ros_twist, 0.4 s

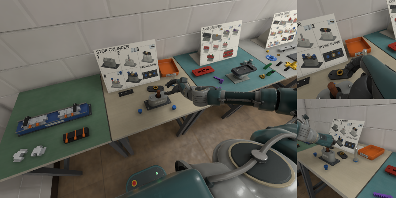R 485 -281 157, 43 57 -70, 80 -59 1, 44, tips 15 18 124, 24 77 125, 6 76 126, -10 40 66, -22 39 60. Base. Head -20 55. Camera 119 -31 671, 54 -19 -82, -34 -94 0

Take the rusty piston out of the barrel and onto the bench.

twist: {linear: {x: -0.004, y: 0.000, z: -0.016}, angular: {x: 0.04, y: -0.03, z: 0.05}}
gripper: {position: 0.044}
thumb: {thumb_x: 0.000, thumb_y: 0.000, thumb_z: 0.000}
index: {index_x: 0.000, index_y: 0.000, index_z: 0.000}
middle: {middle_x: 0.000, middle_y: 0.000, middle_z: 0.000}
ring: {ring_x: 0.000, ring_y: 0.000, ring_z: 0.000}
little: {little_x: 0.000, little_y: 0.000, little_z: 0.000}
cmd_vel: {linear: {x: 0.000, y: 0.000}, angular: {z: 0.000}}
head: {pan: 0.00, tilt: 0.00}
